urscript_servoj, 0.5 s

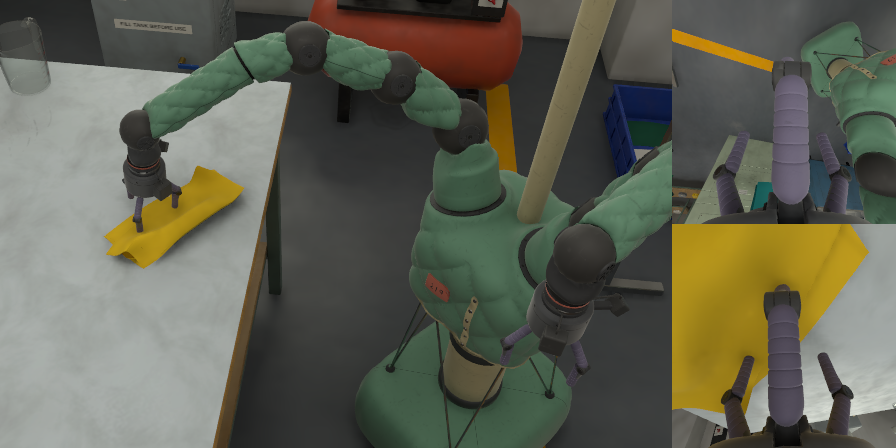R joints 26 41 5 62 -26 61 -86, 597 -522 828, 2 -11 -99, 94 -33 5, 100. L joints 3 -2 -9 119 -21 72 4, 369 302 1045, 0 0 -100, 0 -100 0, 102. Torso joints 95. Camera 1048 569 2027, -46 -50 -73, -77 64 4
servoj([0.4529, 0.7102, 0.0937, 1.0894, -0.4578, 1.0640, -1.5005]) # right
rq_move(6) # right
servoj([0.0474, -0.0294, -0.1617, 2.0719, -0.3687, 1.2638, 0.0662]) # left
rq_move(0) # left
set_torso([0.095])

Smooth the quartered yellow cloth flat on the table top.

servoj([0.4486, 0.7119, 0.1095, 1.0734, -0.4693, 1.1134, -1.0354]) # right
